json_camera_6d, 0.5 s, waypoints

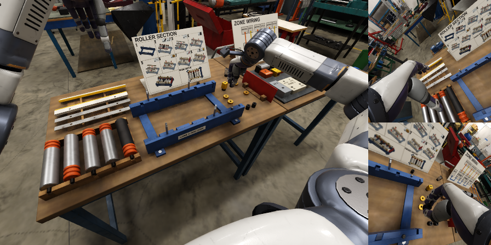R 214 -180 699, 0 69 72, -5 -72 69, 12, tips 15 32 124, 23 58 125, 6 60 125, -11 43 56, -22 41 51. L -215 -222 424, 0 69 72, 46 64 -61, 96, tips 15 12 123, 21 -106 124, 4 -106 125, -13 -107 122, -28 -104 102. Base. Camera 545, 0 -69 -72
{"right": {"position": [0.214, -0.180, 0.699], "rotation": [-0.999, 0.041, -0.034, -0.053, -0.723, 0.688], "gripper": 0.012, "thumb": [0.015, 0.032, 0.124], "index": [0.023, 0.058, 0.125], "middle": [0.006, 0.060, 0.125], "ring": [-0.011, 0.043, 0.056], "little": [-0.022, 0.041, 0.051]}, "left": {"position": [-0.215, -0.222, 0.424], "rotation": [0.890, -0.330, 0.314, 0.455, 0.644, -0.615], "gripper": 0.096, "thumb": [0.015, 0.012, 0.123], "index": [0.021, -0.106, 0.124], "middle": [0.004, -0.106, 0.125], "ring": [-0.013, -0.107, 0.122], "little": [-0.028, -0.104, 0.102]}, "base": [0.000, 0.000, 0.000]}

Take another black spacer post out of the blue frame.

{"right": {"position": [0.288, -0.157, 0.708], "rotation": [-0.915, 0.291, -0.281, -0.404, -0.664, 0.629], "gripper": 0.000, "thumb": [0.014, 0.043, 0.121], "index": [0.022, 0.053, 0.124], "middle": [0.006, 0.054, 0.122], "ring": [-0.011, 0.043, 0.055], "little": [-0.021, 0.041, 0.052]}, "left": {"position": [-0.215, -0.222, 0.424], "rotation": [0.890, -0.329, 0.314, 0.455, 0.644, -0.615], "gripper": 0.096, "thumb": [0.015, 0.012, 0.123], "index": [0.021, -0.106, 0.124], "middle": [0.004, -0.106, 0.125], "ring": [-0.013, -0.107, 0.122], "little": [-0.028, -0.104, 0.102]}, "base": [0.000, 0.000, 0.000]}
